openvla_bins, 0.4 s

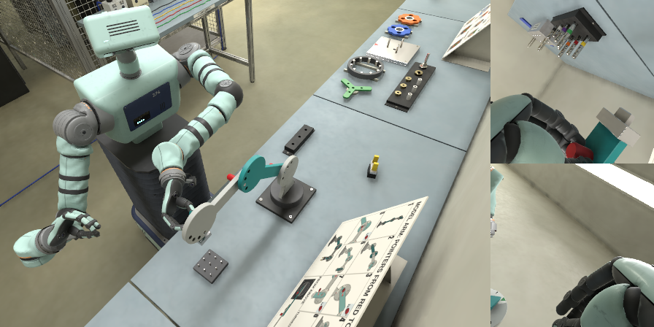R -335 149 700, 95 19 -24, 7 -90 -42, 3, tips 12 32 104, 18 47 105, 4 47 105. L -121 136 722, 77 43 -48, 61 -71 35, 9, tips 13 -29 104, 17 -52 105, 3 -50 105. Base. Camera 831, -6 -66 -75

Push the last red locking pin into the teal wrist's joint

128 128 128 128 128 128 10 128 128 128 128 128 128 128 128 128 128 128 128 128 128 128 32 127 137 130 128 122 130 128 125 129 128 128 128
